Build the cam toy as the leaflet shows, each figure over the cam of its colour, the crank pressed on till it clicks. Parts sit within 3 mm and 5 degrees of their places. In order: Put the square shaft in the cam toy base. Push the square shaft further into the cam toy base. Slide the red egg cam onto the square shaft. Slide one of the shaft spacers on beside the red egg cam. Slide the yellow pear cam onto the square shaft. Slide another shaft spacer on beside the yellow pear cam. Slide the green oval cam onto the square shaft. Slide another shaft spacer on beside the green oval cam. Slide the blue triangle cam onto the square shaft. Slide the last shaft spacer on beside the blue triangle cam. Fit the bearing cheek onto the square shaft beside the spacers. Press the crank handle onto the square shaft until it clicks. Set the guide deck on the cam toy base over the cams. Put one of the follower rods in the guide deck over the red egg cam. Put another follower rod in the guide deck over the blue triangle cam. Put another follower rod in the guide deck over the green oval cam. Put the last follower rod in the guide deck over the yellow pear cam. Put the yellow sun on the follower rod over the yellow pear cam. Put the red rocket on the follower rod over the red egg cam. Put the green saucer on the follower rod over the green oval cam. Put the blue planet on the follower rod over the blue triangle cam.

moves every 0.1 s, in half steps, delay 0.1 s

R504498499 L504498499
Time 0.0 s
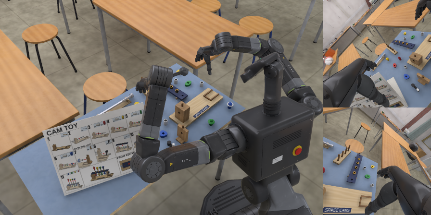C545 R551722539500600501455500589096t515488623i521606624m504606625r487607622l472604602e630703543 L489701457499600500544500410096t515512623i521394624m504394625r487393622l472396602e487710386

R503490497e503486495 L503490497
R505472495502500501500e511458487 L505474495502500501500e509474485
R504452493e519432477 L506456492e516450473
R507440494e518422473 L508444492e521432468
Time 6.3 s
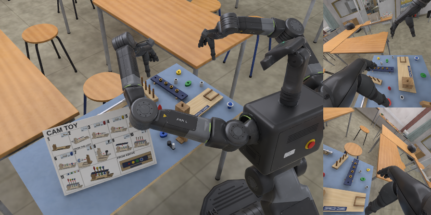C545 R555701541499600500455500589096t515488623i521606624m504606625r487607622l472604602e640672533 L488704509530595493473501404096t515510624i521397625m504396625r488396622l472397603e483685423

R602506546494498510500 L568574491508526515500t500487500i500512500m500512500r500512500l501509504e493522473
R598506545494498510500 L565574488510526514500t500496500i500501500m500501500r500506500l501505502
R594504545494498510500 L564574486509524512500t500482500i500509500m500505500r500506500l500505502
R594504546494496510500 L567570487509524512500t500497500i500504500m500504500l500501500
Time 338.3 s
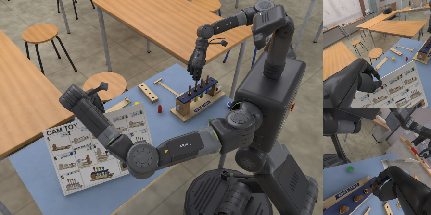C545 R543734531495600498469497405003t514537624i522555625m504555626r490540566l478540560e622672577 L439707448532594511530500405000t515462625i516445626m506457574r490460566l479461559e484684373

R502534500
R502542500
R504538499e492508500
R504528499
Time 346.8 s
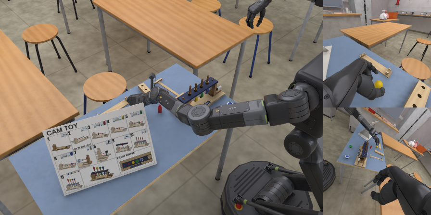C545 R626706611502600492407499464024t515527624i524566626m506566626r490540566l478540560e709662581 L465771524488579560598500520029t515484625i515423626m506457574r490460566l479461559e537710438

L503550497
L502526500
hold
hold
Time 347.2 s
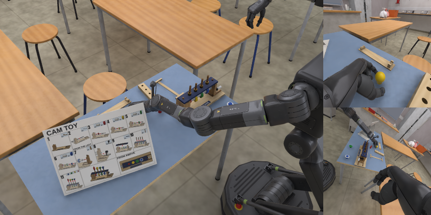C545 R626706611502600492407499464024t515527624i524566626m506566626r490540566l478540560e709662581 L465782524488579560598500520028t515484625i515423626m506457574r490460566l479461559e540716442

hold
Lt499496500i500504500
L502502500t499491500i500509500
Lt499487500i500513500
L502502500t499487500i500514500
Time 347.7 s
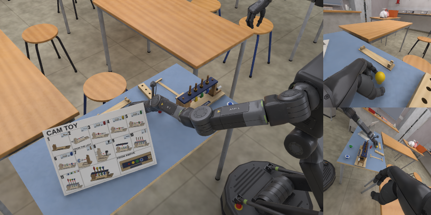C545 R626706611502600492407499464024t515527624i524566626m506566626r490540566l478540560e709662581 L465782524488579560598500520024t516481625i515426626m506457574r490460566l479461559e541716442

Lt499489499i500508499
Lt499495499i500507499
Lt499500499
Lt499496499i501507499m500500499r500500499
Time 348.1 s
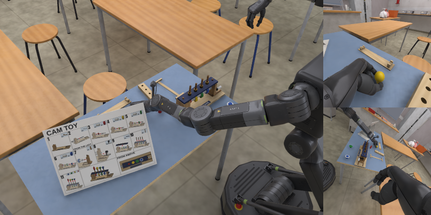C545 R626706611502600492407499464024t515527624i524566626m506566626r490540566l478540560e709662581 L465782524488579560598500520007t516469625i515437626m506457574r490460566l479461559e541716442

Lt500491498i502511497m500500497r500500497l501500497
L501494498t501490497
L501478498t500490497i501511497m500500497r500500497
L502464500t500491498i501509498m500500497r500500497l500500498
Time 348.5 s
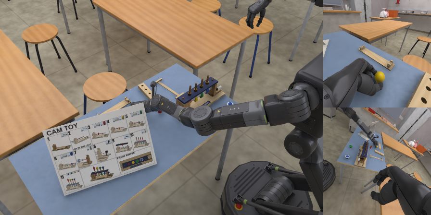C545 R626706611502600492407499464024t515527624i524566626m506566626r490540566l478540560e709662581 L466782524488579559598500520005t516468624i516439626m506457572r490460563l479461557e541716442

L501458498t500494499i501506499m500500497l500500498
L501466498t500495499i501505498m500500497r500500497l500499498e491480490
Lm500500497r500499498
Lm500500499
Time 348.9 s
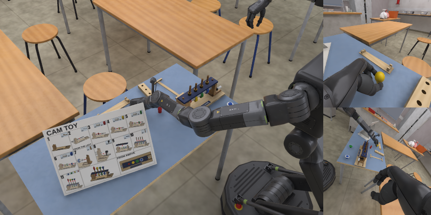C545 R626706611502600492407499464024t515527624i524566626m506566626r490540566l478540560e709662581 L466775524488579559598500520006t516469624i516439626m507456568r490460560l479460555e539713438

Lr499499500
hold
L504494499502502500500
L522480507502516500500
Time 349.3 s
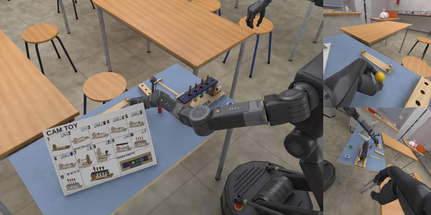C545 R626706611503600492407499464024t515527624i524566626m506566626r490540566l478540560e709662581 L466775524488579559598500520006t516469624i516439625m507456567r490459560l479460554e538712439

L541464516500530500500
L553454524500536500500
L558452527500538500500t501494499
L557454529500538500500t501493498i501507498m500500499
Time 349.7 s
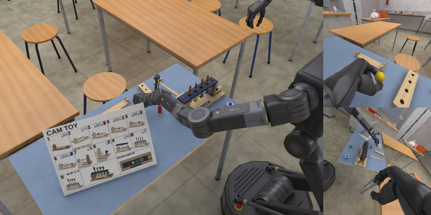C545 R626706611502600492407499464024t515527624i524566626m506566626r490540566l478540560e709662581 L473769527498579561600500503006t516469624i516439625m507456567r490459560l479460554e537709433

L554456528500538500500t501492498i501508498m500499498r500499499l500499499e487464489
L556456525502540500500t501491497i501509497r500499498l500499498
L556458517502538500500t501490497i501510497m500500497r500499498
L559458514500538500500m500500498r500499498l500500498
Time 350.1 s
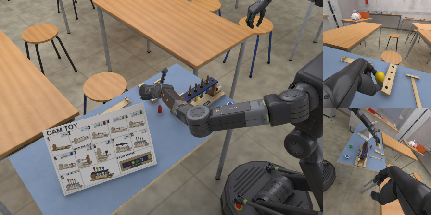C545 R626706611503600492407499464024t515527624i524566626m506566626r490540566l478540560e709662581 L485760533515579559597500476006t516468624i515439625m507455566r490458559l478459553e534702429

L560460510500538500500m500500498r500499498
L564462507500540500500
L562464501500538500500
L563466497502538500500
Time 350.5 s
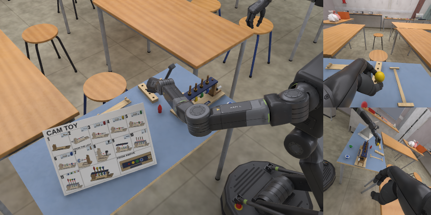C545 R626706611502600492407499464024t515527624i524566626m506566626r490540566l478540560e709662581 L498752535530579553587500451006t516468624i515440625m507455563r490457556l478459551e533698426

L565466494501538498500
L565468490500540498500
L567468489500540500500
L567470489500538500500
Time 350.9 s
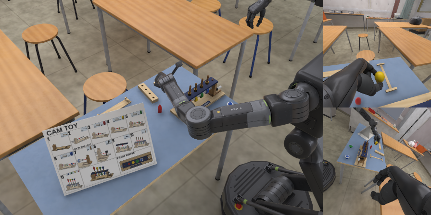C545 R626706611502600492407499464024t515527624i524566626m506566626r490540566l478540560e709662581 L511746533544579543571500429006t516468624i515439625m507455563r490457556l478459551e533697423

L567470489500538500500
L569468489500538500500e498494500
L570466491500538500500l500499500e499492502
L570466491500538500500e500496506
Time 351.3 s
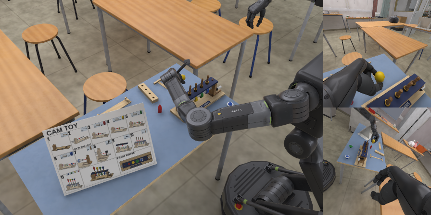C545 R626706611503600492407499464024t515527624i524566626m506566626r490540566l478540560e709662581 L525740531553579530548500413006t516468624i515439625m507455563r490457556l478459551e533697421

L565470490502536500500e499498511
L551490491501528498500t501493498i501507498l501500500
L535508493500520498500t501494499i501506499
L519512495t501495499i501505499m500500502r500501502l501501502
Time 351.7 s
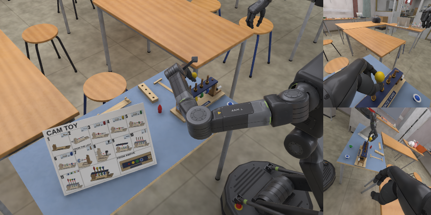C545 R626706611502600492407499464024t515527624i524566626m506566626r490540566l478540560e709662581 L538735529559579517526501403006t516468624i515439625m507455563r490457556l478458551e533697422

L507504496500504500500m500500503
Lr500501503l501501502
Lt500495499m500500502l501501502
hold
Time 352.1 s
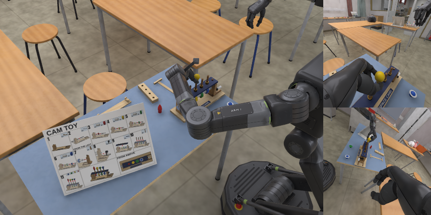C545 R626706611503600492407499464024t515527624i524566626m506566626r490540566l478540560e709662581 L540737528560579513521501402006t517469624i516439626m507456566r490458558l478459553e533698423

L500504500
L503514503500500502500
L503518503
L502518500502500501500
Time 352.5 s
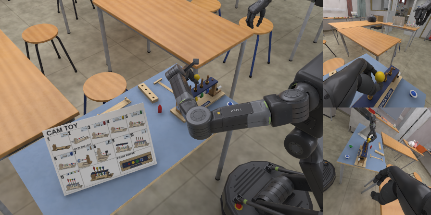C545 R626706611502600492407499464024t515527624i524566626m506566626r490540566l478540560e709662581 L541738528560579514521501402006t517469625i516439626m507456567r490458560l479460554e533698423

L501516498
L501518498
L500514498
L500506498
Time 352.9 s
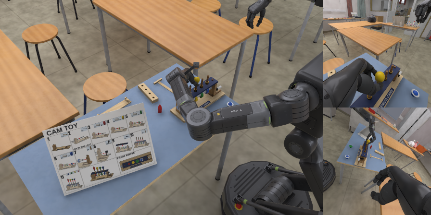C545 R626706611502600492407499464024t515527624i524566626m506566626r490540566l478540560e709662581 L541742528559579514521502402006t517469625i516439626m507456567r490458560l479460554e534700423

hold
hold
hold
hold
L499498496
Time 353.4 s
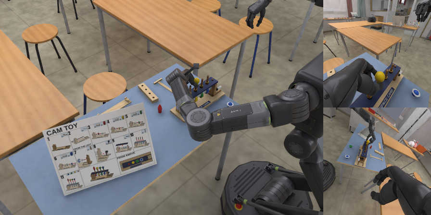C545 R626706611502600492407499464024t515527624i524566626m506566626r490540566l478540560e709662581 L541743528559579514521502402006t517469625i516439626m507456567r490458560l479460554e534701423

hold
hold
hold
hold
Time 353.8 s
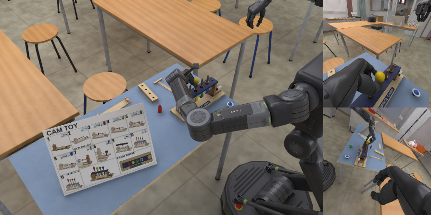C545 R626706611502600492407499464024t515527624i524566626m506566626r490540566l478540560e709662581 L540743528559579514521502402006t517469625i516439626m507456567r490458560l479460554e534701423

Lt500496499i500504499m500500501
Lt500499500i500502500
Lt500501500i500499500m500500499
Lt500501500i500499500m500500499
Lt500502500i500498500
Lt500502500i500497500
